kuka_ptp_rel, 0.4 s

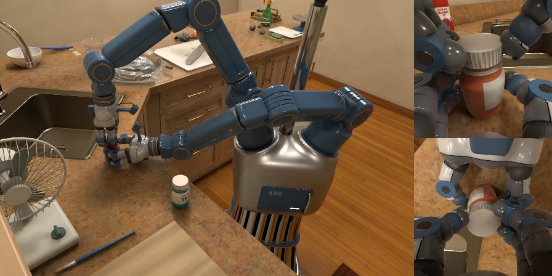R joints 58 7 -5 96 -10 60 -63, 209 -592 97, 0 1 -100, 100 7 0, 29, tips 0 -27 115, 16 20 116, -14 28 116. L joints -59 89 21 64 -29 -28 82, 209 -589 42, 3 -99 -14, -100 -3 0, 42, tips 0 32 115, 15 -32 117, -15 -33 117. Torso joints 130. Camera 921 -297 641, -80 0 -60, -5 100 6

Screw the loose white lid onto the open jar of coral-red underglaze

R: PTP_REL {A1 -3.38, A2 0.24, A3 -3.76, A4 -0.19, A5 0.95, A6 -0.23, A7 41.28}
R: GRIP(14.3)
L: GRIP(27.1)
